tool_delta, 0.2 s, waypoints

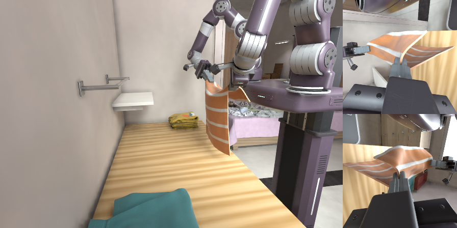R 199 91 957, 29 60 -74, 29 -80 -53, 3. L 235 91 714, 6 60 80, -12 80 -59, 3. Base. Camera 1212, -1 26 96, 100 3 0

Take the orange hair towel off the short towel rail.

R515492505500501501497 L513505512499501499497 B500500500
